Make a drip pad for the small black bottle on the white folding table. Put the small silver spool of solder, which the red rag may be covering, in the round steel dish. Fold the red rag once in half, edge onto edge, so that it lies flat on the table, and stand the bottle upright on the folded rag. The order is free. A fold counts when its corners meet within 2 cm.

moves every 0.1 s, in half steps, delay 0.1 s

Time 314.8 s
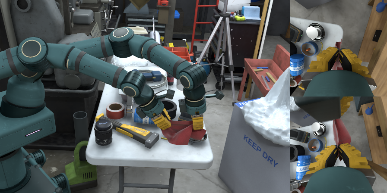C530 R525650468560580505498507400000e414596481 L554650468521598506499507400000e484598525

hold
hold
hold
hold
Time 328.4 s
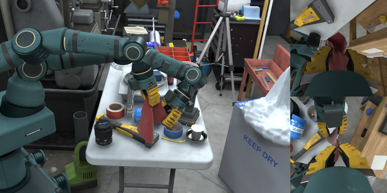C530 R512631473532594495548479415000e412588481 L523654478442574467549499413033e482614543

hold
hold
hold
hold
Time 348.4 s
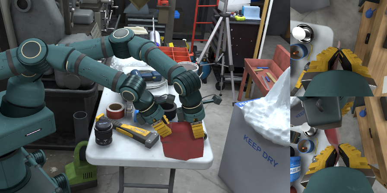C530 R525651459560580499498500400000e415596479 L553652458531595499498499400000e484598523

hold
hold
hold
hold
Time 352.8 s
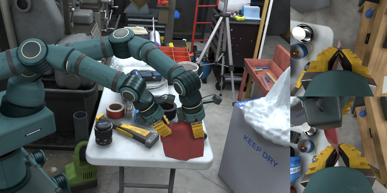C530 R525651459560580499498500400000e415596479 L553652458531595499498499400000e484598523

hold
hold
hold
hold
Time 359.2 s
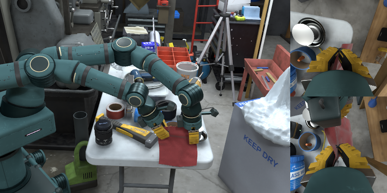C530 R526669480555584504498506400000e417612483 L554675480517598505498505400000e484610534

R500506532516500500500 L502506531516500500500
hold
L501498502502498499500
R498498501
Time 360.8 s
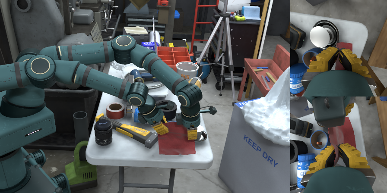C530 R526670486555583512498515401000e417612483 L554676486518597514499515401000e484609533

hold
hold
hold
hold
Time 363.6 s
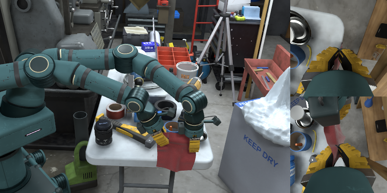C530 R525670471553585501499501400000e417611481 L553678471510599501498502400000e486614527

R501510557513500499500 L503510552513500499500
R500506547516500500500 L502506543516500500500
R499506538519500500500 L501506534518500499500
R501502525518500499500 L502504522516500500500
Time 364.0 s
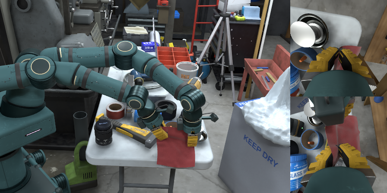C530 R525672482553584509498512401000e417612482 L553680481510599512498512401000e485612529

R500500519513500499500 L502502515514500501500
R499500510509500499500 L501500509509500499500
hold
hold
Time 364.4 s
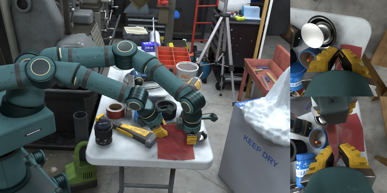C530 R525673485554583516498520402000e417612481 L553680484511597520498520402000e486612528

hold
hold
hold
hold
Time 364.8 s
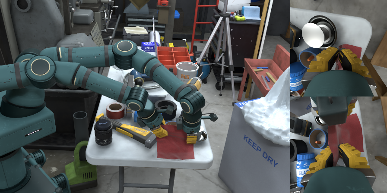C530 R525673485554583516498520402000e417612481 L553680484511597520498520402000e486612528

hold
hold
hold
hold
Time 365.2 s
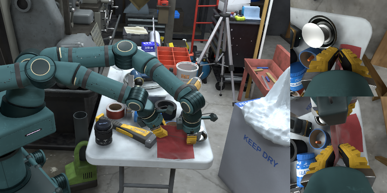C530 R525673485554583516498520402000e417612481 L553680484511597520498520402000e486612528

hold
hold
hold
hold
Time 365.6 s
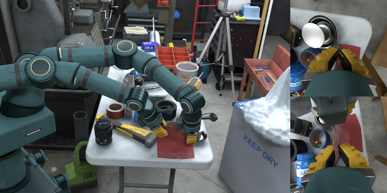C530 R525673485554583516498520402000e417612481 L553680484511597520498520402000e486612528

hold
hold
hold
hold
hold
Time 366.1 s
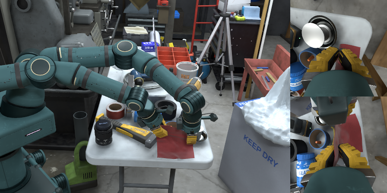C530 R525673485554583516498520402000e417612481 L553680484511597520498520402000e486612528

hold
hold
hold
hold
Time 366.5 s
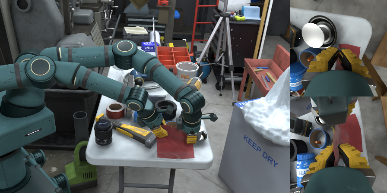C530 R525673485554583516498520402000e417612481 L553680484511597520498520402000e486612528

R500512507514498504500 L501510502514500501500
R501524513526498505500 L502518503528500500500
R502532508530500503500 L503520501530500499500
R502530503528500500500 L503518501528500500500
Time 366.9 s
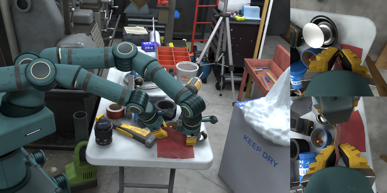C530 R525676486552581527498532405000e419615476 L553683485511594532498532405000e487614521

R502526492523498500500 L504516495522500498500
R502522476518498503500 L505514488516500500500
R501524469 L504510491509500499500
R501524469 L501510495
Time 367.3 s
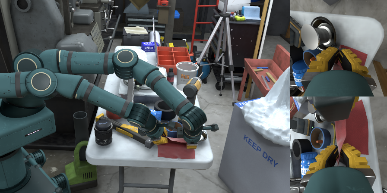C530 R526682483551577539499546411000e421619469 L554686483511588545498546411000e487617513

R501524474497500499500 L501506495497500499500e499512503
R500520477494500501500 L501506495494500501500
R501514486496500500500 L502504499496500500500
hold
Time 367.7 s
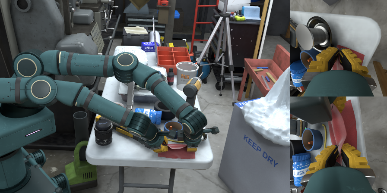C530 R526686478550578537499544410000e421622466 L554688482511589543498544410000e487619513

L500500500
L500500500
hold
hold
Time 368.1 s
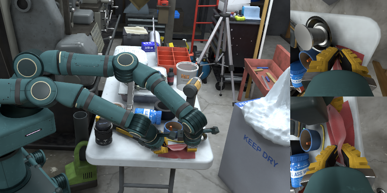C530 R526686478551578537499544410000e421622466 L554687482511590543499544410000e487619513

hold
hold
hold
hold
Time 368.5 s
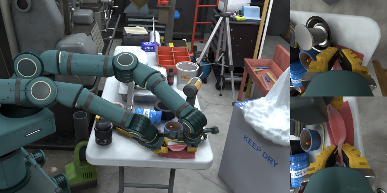C530 R526686478551578537499544410000e421622466 L554687482511590543499544410000e487619513

hold
hold
hold
hold
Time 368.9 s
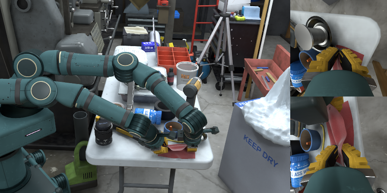C530 R526686478551578537499544410000e421622466 L554687482511590543499544410000e487619513

hold
hold
hold
hold
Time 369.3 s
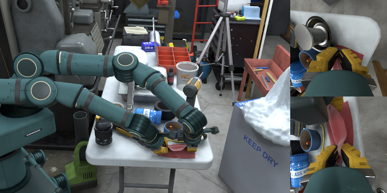C530 R526686478551578537499544410000e421622466 L554687482511590543499544410000e487619513

hold
hold
hold
hold
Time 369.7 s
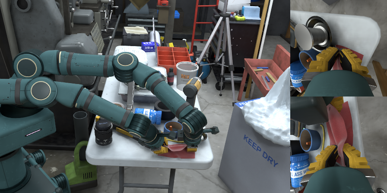C530 R526686478551578537499544410000e421622466 L554687482511590543499544410000e487619513

hold
hold
hold
hold
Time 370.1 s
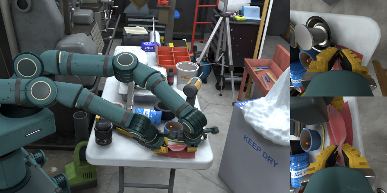C530 R526686478551578537499544410000e421622466 L554687482511590543499544410000e487619513

R498498501500500500517 L501498502500500500517
R498496501500500500522 L501494502500500500522
hold
L502498499
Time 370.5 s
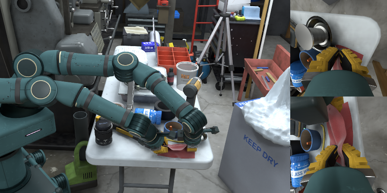C530 R526686478551578537499544410010e421621466 L554687483511590543499544410005e487618513

hold
R501504497498500501511 L501502497497500499513
R501498490487500501500 L502498492487500501500
R503496482475500501513 L504494484475500501515
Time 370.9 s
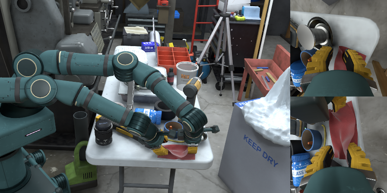C530 R526685477551579535499541409036e421621467 L554686482511591541499541409038e487618514

R504486479470500501500 L506484478469500499500
R500478481470500501500 L505480476469500499500
R502484487481500500500 L503488485481500500500
R501496495493500500500
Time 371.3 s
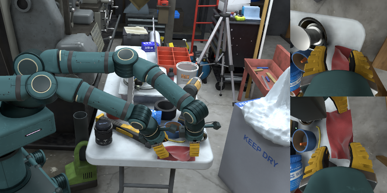C530 R526682473550585518499522402050e420620471 L555683477511597521499521402054e487616519

L500500500498500501500
hold
L501500502
hold
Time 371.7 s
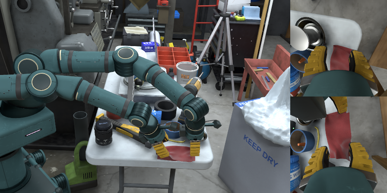C530 R527682473550585517499520402050e420620471 L556683477511597520499520402054e487616520

R500498500 L500498500500500500504
R501482502 L499484498498496501500
R500466500 L499466498498492501500
R499458498498500501500 L496456498496490500500
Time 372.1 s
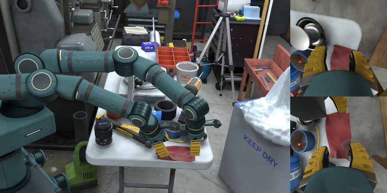C530 R527679473550585517499521402050e420617472 L556681477510598519501519402059e487614520

R496454498497500502500 L494456497494488501500
R488442495492500507500 L492458498494484501500e496482514
R476434491488500512500 L488462500494482501500
R454448485489500509500 L487470501492482502500
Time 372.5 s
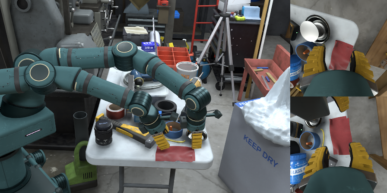C530 R525668472547587514498516401050e419608475 L554671476507598516511515402059e486609523

R434470479492498507500e466414553 L487478501492482502505
R420478475492498507503e460412547 L484482500490480503500
R411480471491500508500 L481480500489478502500
R402480472489500509500 L478480502489476502500
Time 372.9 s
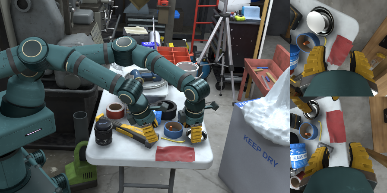C530 R510660467542590508498510401050e410589486 L550666476504599510525509404059e485606527

R401480470492500510500 L478480502489476502505
R405482468492500510500 L479482501490478503495
R407482469492498510500 L481484500492482502500
R423484476492498507500 L484488500494486501500
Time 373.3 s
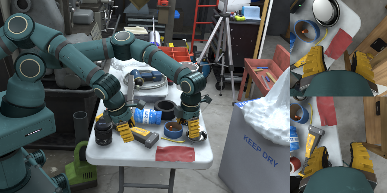C530 R488656461537593503498504400054e399575492 L546662477501600503541502409066e483602533

R442488481494500506500 L488490500494488501505
R468494489496500505503 L493494500497492502500
L497498502498496501500
R498500497
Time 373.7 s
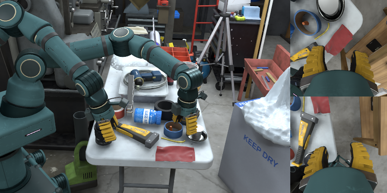C530 R478654457534594500499500400055e395570494 L543660477500600500548500412062e483601535

R501500497500500500494
R500500500
hold
hold
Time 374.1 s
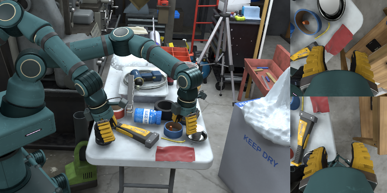C530 R478654457534594500499500400054e395570494 L543660477500600499549499413062e482601535

hold
L500506500500492500500
L497514499500484500507
L496520500500476500500e502512503
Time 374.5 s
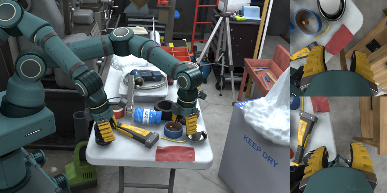C530 R478654457534594500499500400054e395570494 L543661477500600500552500415062e483601535

L496524500500468500505e501514506
L496526500500466500500
L495526499500466500490
L493526500500466500497
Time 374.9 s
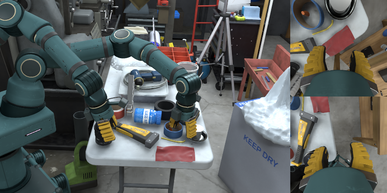C530 R478654457534594500499500400054e395570494 L542666477500600500571500430055e483603536

L494526501500466500500
L494526501500464500500
L496526500500464500496
L496526500500466500500e503514501
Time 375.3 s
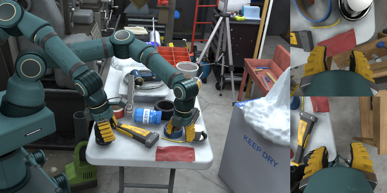C530 R478654457534594500499500400054e395570494 L541672477500600500587500451057e483604536

L493526500500466500494e500514504
L494528501500466500504
L494526501500466500505
L496526500500466500500
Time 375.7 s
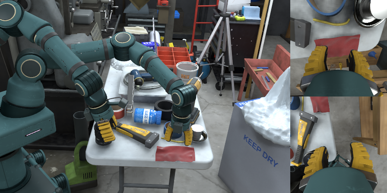C530 R478654457534594500499500400054e395570494 L540678477500600500597500476052e483607536

L496524500499470498500
L496524500500478500500
L498522501500486500500
L500526500500492500500
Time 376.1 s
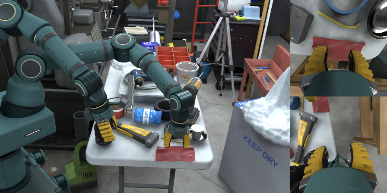C530 R478654457534594500499500400054e395570494 L539683477500600500600500496050e484608536

L500530500e501522502
L500526500
L500518500
L499508503500500500506
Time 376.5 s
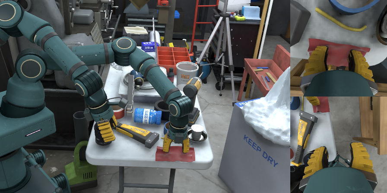C530 R478654457534594500499500400054e395570494 L539689477500600500600500499050e484612536

L500502507
L502502511
L502502515
L503502517500500500509
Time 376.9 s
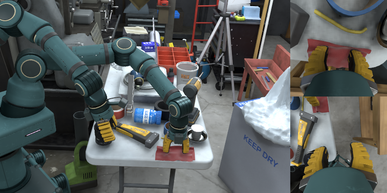C530 R478654457534594500499500400054e395570494 L539689479500600500600500499048e484612537

L502502515500500500514
L501498509
L500492504
L501478502500500500490
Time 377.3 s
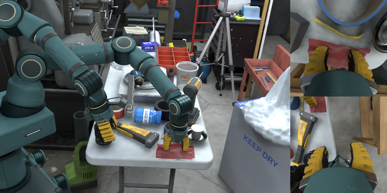C530 R478654457534594500499500400054e395570494 L539689481500600500600500499062e483611538

L500464500500500500485
L500452500
L500446500e494472506
L500450500e496478505
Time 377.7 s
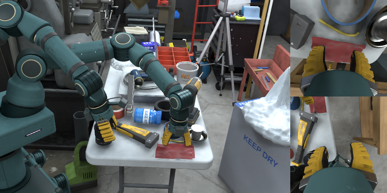C530 R478654457534594500499500400054e395570494 L539680482501600500600499499048e482605539

L500462500e497482502
L500478500
hold
hold
